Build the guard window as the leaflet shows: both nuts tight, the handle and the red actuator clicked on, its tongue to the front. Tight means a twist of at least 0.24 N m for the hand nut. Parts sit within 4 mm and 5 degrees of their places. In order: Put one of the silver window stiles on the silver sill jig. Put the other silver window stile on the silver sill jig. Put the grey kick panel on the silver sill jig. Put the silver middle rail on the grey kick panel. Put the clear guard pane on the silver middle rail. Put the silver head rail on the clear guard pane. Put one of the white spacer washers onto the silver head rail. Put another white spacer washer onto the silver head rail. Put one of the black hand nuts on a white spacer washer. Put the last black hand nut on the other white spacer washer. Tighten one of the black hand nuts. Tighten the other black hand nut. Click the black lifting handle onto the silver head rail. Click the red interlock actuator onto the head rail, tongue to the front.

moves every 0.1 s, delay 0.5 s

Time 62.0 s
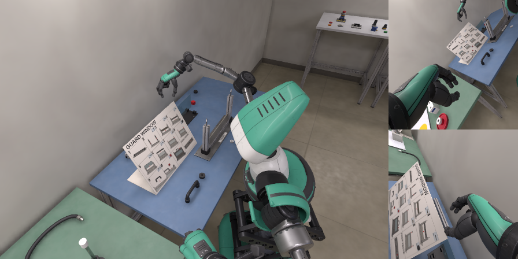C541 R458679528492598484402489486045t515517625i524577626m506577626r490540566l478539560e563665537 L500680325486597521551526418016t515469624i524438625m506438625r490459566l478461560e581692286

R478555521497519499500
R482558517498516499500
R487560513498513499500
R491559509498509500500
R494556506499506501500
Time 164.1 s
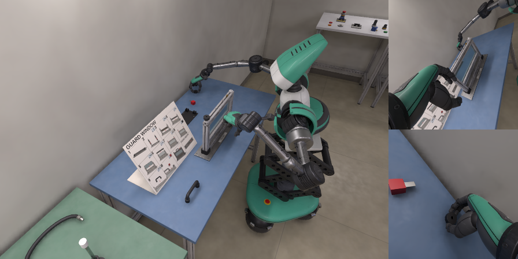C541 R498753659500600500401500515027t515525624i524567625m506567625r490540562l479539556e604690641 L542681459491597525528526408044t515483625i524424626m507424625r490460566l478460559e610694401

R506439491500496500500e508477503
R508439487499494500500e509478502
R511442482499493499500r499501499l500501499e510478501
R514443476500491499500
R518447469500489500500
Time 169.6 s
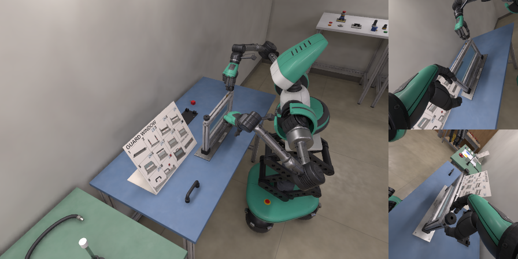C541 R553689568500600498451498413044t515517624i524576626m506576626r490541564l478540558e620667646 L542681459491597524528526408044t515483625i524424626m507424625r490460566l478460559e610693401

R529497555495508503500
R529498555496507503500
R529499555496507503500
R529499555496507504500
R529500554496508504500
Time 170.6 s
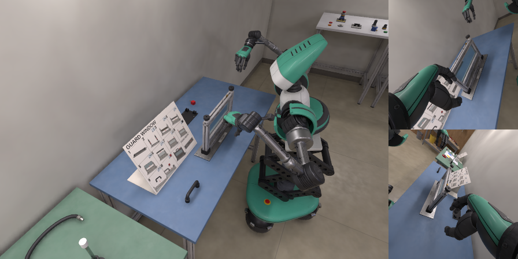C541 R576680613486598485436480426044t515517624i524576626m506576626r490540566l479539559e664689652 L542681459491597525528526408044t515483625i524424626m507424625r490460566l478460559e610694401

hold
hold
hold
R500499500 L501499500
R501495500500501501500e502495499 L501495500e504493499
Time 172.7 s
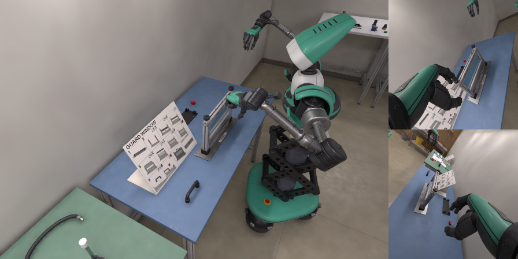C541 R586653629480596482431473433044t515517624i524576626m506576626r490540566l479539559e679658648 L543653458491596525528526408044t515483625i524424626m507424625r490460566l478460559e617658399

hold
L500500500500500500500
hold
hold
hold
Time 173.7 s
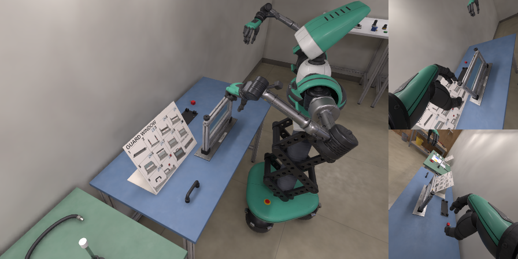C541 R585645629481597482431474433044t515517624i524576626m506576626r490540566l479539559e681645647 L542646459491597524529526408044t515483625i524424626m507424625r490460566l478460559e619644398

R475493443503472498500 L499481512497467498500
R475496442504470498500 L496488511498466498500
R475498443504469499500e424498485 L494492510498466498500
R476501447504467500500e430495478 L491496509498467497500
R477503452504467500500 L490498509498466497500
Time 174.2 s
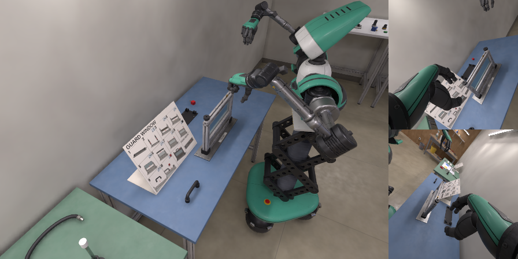C541 R579641612488597481450477417044t515517624i524576626m506576626r490540566l479539559e661647651 L543634462487598518555522419044t515483625i524424626m507424625r490460566l478460559e617644399

R478506458505467500500 L489501510499466497500
R480508462505467501500 L488503511499466496500
R482512467504467502500 L487507513499466496500e456494526
R484515472504468502500e464491465 L486509514499467496500e467485524
R486519480504471502500e475487472 L487511515500469496500e481474518
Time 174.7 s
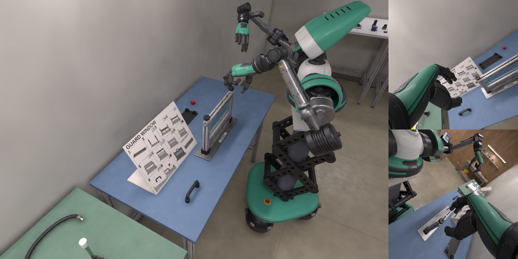C541 R567641586499599485501485401044t515517624i524576626m506576626r490540566l479539559e624646642 L540631466485599506592516463044t515483625i524424626m507424625r490460566l478460559e603645403

R489521485503473503500e483486478 L487512516500472496500e491465514
R491528490502474503500e489488483 L486516517500472497500e495461515
R491540494502474503500e492490487 L483522522501470497500e491459523
R492551498503476503500e495496492 L479531526502468497500e485464531
R494558501502481502500e496508497 L475538529502468497500e478474539
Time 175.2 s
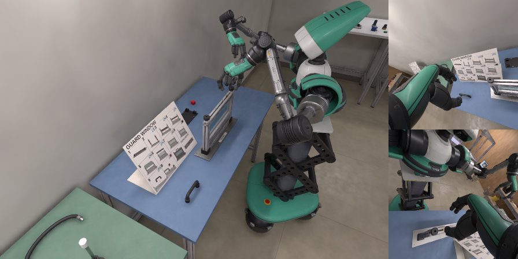C541 R557647570503600494554493416044t515517624i524576626m506576626r490540566l479539559e602643625 L533634473491600498598509520044t515483625i524424626m507424625r490460566l478460559e585640414

R496558502501487502500e498518501 L474545529502471498500e476484541
R498552502500493501500e500521503 L476551528502476498500e480486540
R500540501500496501500e501517503 L480555524502481499500e486486536
R502530500e501513503 L484558517501486500500e486497529
R501520500e501509502 L489557511501491500500e485510520
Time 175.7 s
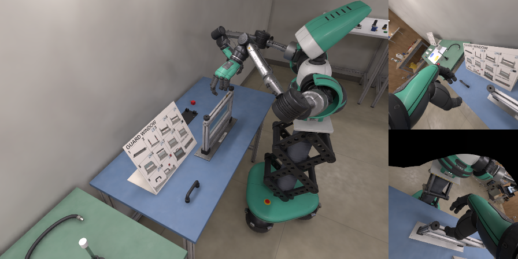C541 R553669567501600499584499446044t515517624i524576626m506576626r490540566l479539559e598640619 L524647484498600497575503566044t515483625i524424626m507424625r490460566l478460559e579622427

R500512500 L493552507501495500500e487516511
R500507499 L497543504
L500532501
L501521500
L501512500
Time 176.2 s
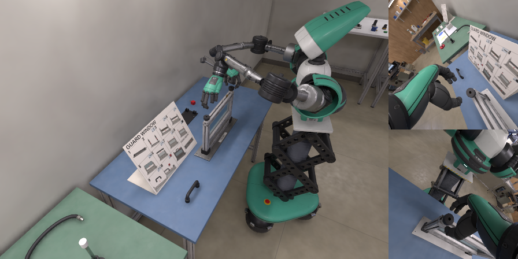C541 R553689568500600499588500452044t515517624i524576626m506576626r490540566l479539559e598648620 L514674495501600499550501586044t515483625i524424626m507424625r490460566l478460559e570619444

L501507500
L500503500
hold
hold
hold
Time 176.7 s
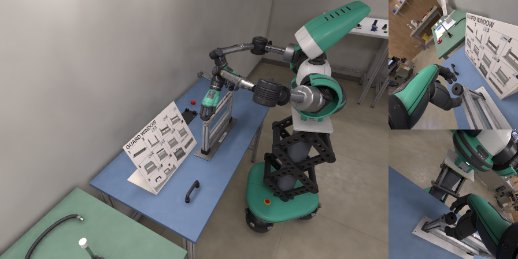C541 R553691568500600500588500452044t515517624i524576626m506576626r490540566l479539559e598649620 L513690496500600499549501587044t515483625i524424626m507424625r490460566l478460559e567625445

hold
hold
L501498500
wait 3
Rt500505500i500494500m501494500 Lt500494500i500506500m500505500
Rt500511500i500488500m501489500 Lt500489500i500511500m500511500
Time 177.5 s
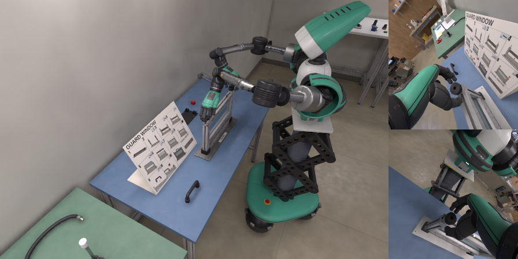C541 R553690568500600500588500452044t515517624i524576626m506576626r490540566l479539559e598649620 L513691496500600499549501587044t515483625i524424626m507424625r490460566l478460559e567625445

Rt500504499i500497499m500498499 Lt500496499i500503499m500502499
Rt501513498i499494499m500494498r500501498l500500499 Lt500487497i499506498m500506498r500500498l501500499
Rt502522494i498490497m499491496r500500497l500500497 Lt501479494i498510497m499508497r500500497l501500497
Rt502528491i498486496m499486495r500500497l501500497 Lt502473491i498514496m499512496
R500500501500505500500i498486496r500500497 L500500500500504500500t503475492r500500497
R499501501500516500500t503526491i498485496m500487496r500500497l501501498 L500501500500513500500t503475491i498515496m500512496r500500497l500500498
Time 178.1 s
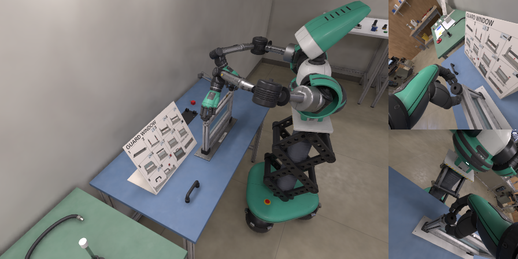C541 R553690568500600500588500452030t515524624i524569626m507569626r490540566l479539559e598649620 L513690496500600499549501587030t515476625i524431626m507431625r490460566l478460559e567625445

R500501502500530500500t503523492i499487496m500488496r500500497l500500498 L500501500500526500500t502482495i499512498m500508498l500500498e509498481
R500501502500545500500t503519494i499489497m500491497r500500497l500500498 L501502500500538500500t502483495i499511497m500507498r500500497l500499498
R501501502500555500500t503522493i499487497m500489497r500500497l500500498e535500537 L501502500500546500500t502480494i499512497m500508497l500499498
R501501501500559500500t504525492m500488496l500501498 L501502500501550500500t502477493i498514496m500510497r500499497l500499498
R501501501500559500500t504526491i498486496m500487496r500501498l500501498 L501502499501551500500t502475491i498515496m500511496l500499498e526515457
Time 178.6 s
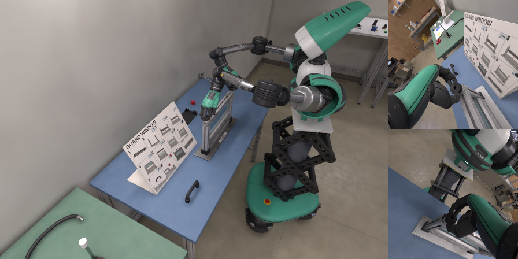C541 R552691568500600500583500445026t514527624i523568625m506568624r490540562l479540556e599650621 L513690496500600499555501583026t515473624i524431625m506433624r490460562l479460556e567625444

R500501501500559501500l500501498 L500502499500551500500l500499498
R501501501500557501500e541489524 L500501499500549500500r500499499
R501501500499555501500r499501499l500501499 L500501499501547500500
R501501500499552500500 L500501499501545500500
R501501500500550500500 L499502499501543500500r499499499
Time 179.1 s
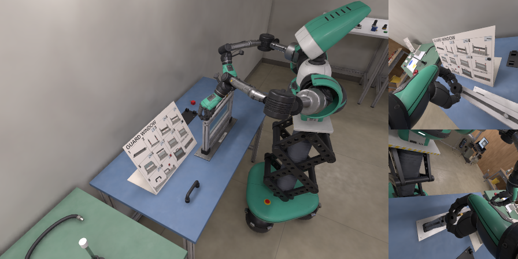C541 R553691568500600501509501400026t514527624i525568625m507568625r490540558l479541552e616650638 L513691496500600499598501522026t516473624i524432625m506433624r490459558l478459552e577629426

R501501499500549500500t504527491r500502499 L499502499500542499500e503506496
R501501499500550500500e491496495 L499501499500543499500
R501501499501552500500 L499501499500544500500e490512505
R500501499501555500500 L499502499501546500500
R499501499501557500500 L499502499501548499500
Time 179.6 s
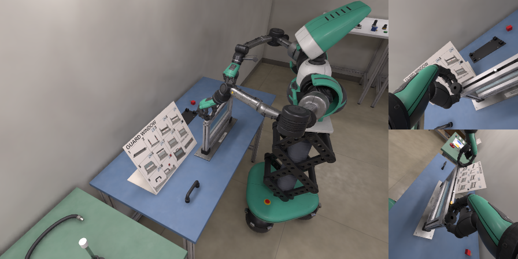C541 R553691568500600500425500434026t515527624i524567625m507567625r490541557l478542551e630644645 L513691495499600499583500445025t516473624i524431625m506433624r490458557l478458551e585636415

R499501499501559500500e453488466 L499501500500550499500
R499501499501559500500e453485460 L499501501500551499500
R499501499502553500500e460480459 L499501501500545499500
R500501499502542499500e472479466 L499501500500536499500
R500500499501528499500t505527490e484482475 L500501500500523500500
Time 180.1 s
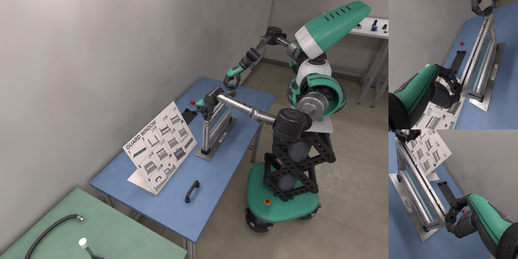C541 R553691568500600499402500519026t515527624i524567625m507567625r490543556l478542551e619641639 L513691495499600499520500402025t516473624i524431625m506433624r490458556l478458551e580641418

L501501500499511500500
Rt505524492i498488497m499489496 Lt500479493i498514496m500509497r500499499
Rt505525491i498487496m499488495 Lt501477493i498515496m500510497
Rt505527491i498486496 Lt501476492
Rt503520494i498489497m499491497 Lt501481494i498512497m500508497
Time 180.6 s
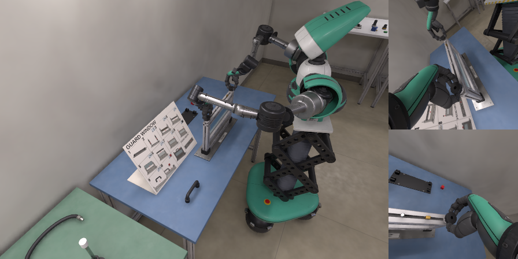C541 R553691568499600500446500584026t515527624i524567625m507567625r490543556l478542551e603633623 L512691496499600502453501412025t516472624i524431625m506433624r490458556l478458551e569642432

R500501500t500507498i499496499m500497499e501495499 L500501499500499500500t500493498i499504499m500503499
R500501500500497500500t499500500i500501500m500501500e503490499 L500501499500496500500t501500500i500499500m500499500
R500501500500489500500t499499500i500501500m501502500e508488504 L500501499499488500500t500501500i500498500m500499500
R500500501500479500500t500499500i500502500m500502500 L500501500499478500500t500501500i500498500m500498500
R500500501500464500500t500498500i500502500m500503500 L500501500499463500500t500502500i500498500m500498500e522495471
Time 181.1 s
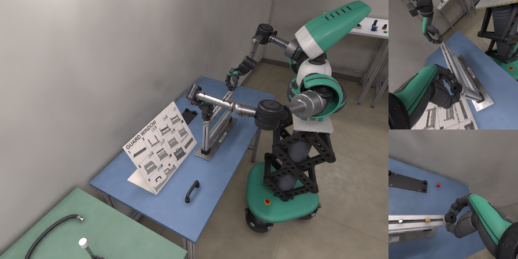C541 R553691568500600500448500585026t516527624i524568625m506567624r490543556l478542551e602632622 L513691496500600501451500413026t515473624i524432625m506433624r490457556l478458551e568642433

R501500501500452500500t500496500i500504500m500504500e533511536 L501500500500452500500t501503500i500497500m500497500
R501499501500448500500i500503500 L502498500501447500500m500497500
R501499501499448500500i500501500r500499502l500499501 L502499500501447500500e528494474
R500498501499450501500t499499500r500498506l501498505 L501498501501449501500t500501500i500501500
R500499502499452501500r500499504l500499504 L501499501500452501500t500501500i500501500m500501500r500501502l500501501
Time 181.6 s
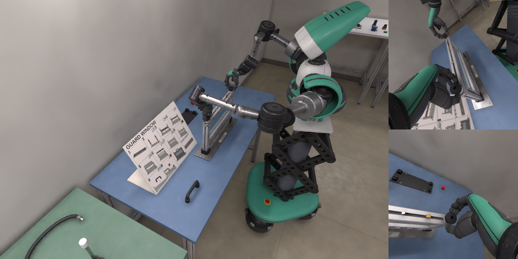C541 R553691568500600500426500567031t516524624i524571625m506570625r490543556l478542551e608629627 L512691495500600499478499403031t515475624i524429625m506430625r490457556l478458551e573642426

R500500501499453501500m500500501r500497504l501498504 L501499501500453500500t500502500m501500500r500502506l501502505
R499499501499453500500r500498504l501498503e517509510 L500499501500453500500i500499500r500501504l500501504
R498499501499454500500l501499503 L500499501500453501500r500501503l500501503e493496507
R498499501499453500500e499507501 L500499501499452501500r500500502l500500502
R499501501499452500500r500500502l500500501 L499501500499451500500
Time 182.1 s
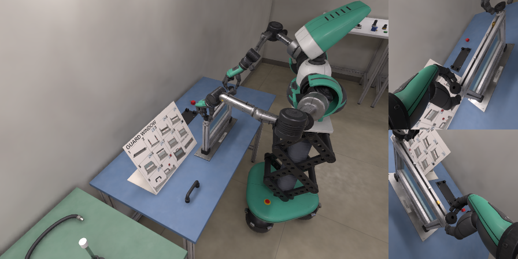C541 R553691568500600501401500486037t515521624i524573625m506573625r490541560l478540555e626636642 L513691495500600499562499421036t515478624i524427625m506427625r490457556l478458551e585639415

R498498501499450500500r500501501l500500501e481507492 L498498501499449500500r500500502l501500502
R499500501499447499500r500501501l500500501 L499500501499446500500t500500501r500500502
R499499499499444500500r500501501 L500500501499444500500r500500502l500500502e471485545
R499500499499444500500 L500500501499443500500r500500502e473484550
R499500499499444500500 L499500500499443500500r500500502
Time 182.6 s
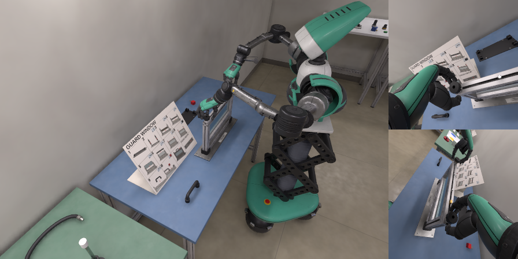C541 R553691568499600501443501418037t515521624i524573625m506573626r490539565l479539558e628641644 L513691495500600500600500493038t515480624i524426625m507427625r490459562l478460556e581635419

R500499499500444499500e459502465 L500499500499443499500e479497548
R500500499501451499500 L501500500499451498500r500501501l501501501e484500541
R500499499501462500500 L501500501499462499500e490497533
R500499500501477500500 L501499500499477499500
L501499500
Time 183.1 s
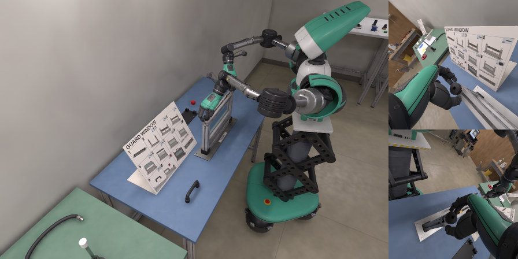C541 R552691569498600499533500406037t515521624i524573625m506573626r490540566l479539559e612645634 L513691496499600501563500577038t515480625i524426625m507427625r490459565l478460559e568628440

hold
hold
L500500500500500500500
Rt500503500i500496500m500495500 Lt500495500i500504500m500503501
Rt500504500i500495500m500494500 Lt500494500i500505500m500504501
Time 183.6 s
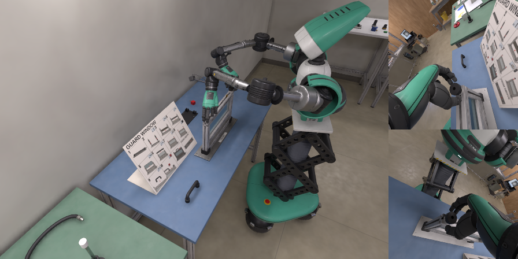C541 R552691568499600499578500438037t515521624i524573625m506573626r490540566l479539559e601645623 L513691496501600500512500599038t515480625i524426625m507427625r490460566l479461560e563628453

Rt500504500i500495500m500494500 Li500505500m500505500
Rt500504500i500495500m500500499 Lt500499500i500505500m500506500
Rt500501500i500499500m500498499 Lt500498499i499501500m500501499
Rt501512497i499495498m500493497r500500498l500501499 Lt501486497i499505499m499505498r500500499l500500499
Rt502519494i498491497m499488496r500500497l501500497 Lt502475492i498510497m499509496r500500497l501500497
Lt503470490i498513496m499513495
